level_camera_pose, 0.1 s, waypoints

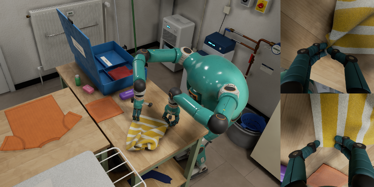R 33 1101 1096, 0 100 0, -29 0 -96, 37, tips 0 -28 146, 12 27 147, -12 26 147. L 227 1105 1047, 0 100 0, -94 0 33, 0, tips 0 6 142, 12 -7 144, -12 -7 144. Base. Camera 1925, 3 64 77, 100 -4 0
R508775524500600500471500404037t500500500i500500500m500500500 L557776512500600500406500533000t500500500i500500500m500500500 B500500500

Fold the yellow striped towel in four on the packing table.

R508777524500600500471500404038t500499500 L557777512t500476484i500520489m500518490
